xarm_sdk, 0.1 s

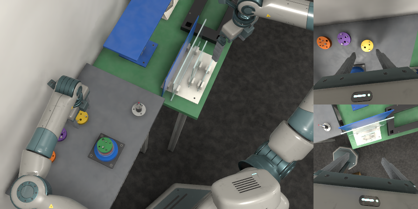R 457 -416 301, 0 0 -100, 0 -100 0, 128. L 668 116 72, -1 -1 -100, 44 -90 0, 80. Base. Camera 173 246 1373, 25 -28 -93, -65 -75 5
right.set_servo_cartesian([457.0, -416.1, 300.7, -179.9, 0.1, 0.0])
right.set_gripper_position(850)
left.set_servo_cartesian([668.5, 116.4, 71.9, -180.0, 0.9, 26.2])
left.set_gripper_position(530)
base.move(0.0, 0.0, 0.0)

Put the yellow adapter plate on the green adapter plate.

right.set_servo_cartesian([456.9, -416.0, 300.6, -179.8, 0.1, 0.0])
left.set_servo_cartesian([688.3, 115.8, 45.9, -179.9, -0.1, 30.7])
base.move(0.0, -0.2, 0.0)
